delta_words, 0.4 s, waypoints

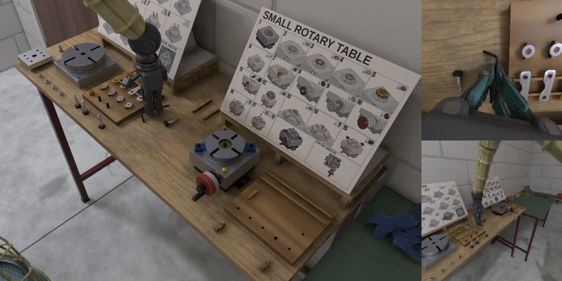R -173 762 891, 0 100 0, -42 0 91, 5. Base. Camera 1650, 0 71 70, 100 0 0

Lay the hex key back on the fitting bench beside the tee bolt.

R down 6 near 1 close 5 B500500500
